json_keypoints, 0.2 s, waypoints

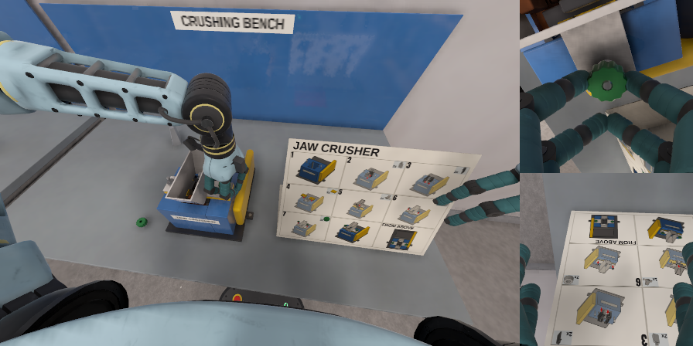R 284 -369 271, 0 0 -100, 0 100 0, 112, tips 19 -66 131, 19 66 131, -19 66 131, -19 -66 131. L 351 100 181, 0 0 -100, 92 -38 0, 22, tips 18 19 130, 19 -19 130, -19 -5 125, -19 7 126. Camera 127 5 543, 60 5 -80, 9 -100 0
{"right": {"points": [284.1, -369.0, 390.6, 283.9, -434.8, 270.6, 283.8, -303.1, 270.6], "thumb": [18.6, -65.9, 131.1], "index": [18.6, 65.7, 131.2], "middle": [-18.6, 65.7, 131.2], "ring": [-18.6, -65.7, 131.2]}, "left": {"points": [351.3, 99.9, 300.8, 370.7, 91.5, 180.8, 332.1, 107.5, 180.8], "thumb": [18.5, 19.4, 129.9], "index": [18.6, -18.6, 130.2], "middle": [-18.6, -4.7, 125.4], "ring": [-18.6, 6.7, 125.9]}}

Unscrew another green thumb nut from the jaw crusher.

{"right": {"points": [283.9, -368.7, 390.7, 283.7, -434.8, 270.8, 283.6, -303.1, 270.5], "thumb": [18.6, -65.8, 131.2]}, "left": {"points": [359.5, 97.4, 301.4, 372.9, 97.4, 181.4, 346.1, 96.9, 181.4], "thumb": [18.5, -9.6, 113.9], "index": [18.6, 24.4, 101.2], "middle": [-18.6, 22.3, 105.4], "ring": [-18.6, -20.3, 105.9]}}
